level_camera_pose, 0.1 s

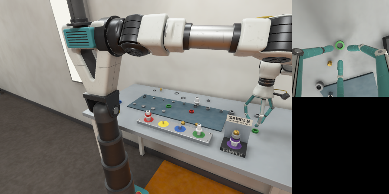R 513 503 691, -1 100 0, -99 -1 -11, 40, tips 0 -26 199, 23 13 199, -23 13 200. Base. Camera 561, -3 42 91, 100 8 0
R628626423499600500401499489040t500500500i500500500m500500500 B500500500

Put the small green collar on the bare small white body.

R630627422500600500401500490039i500500501m500501500
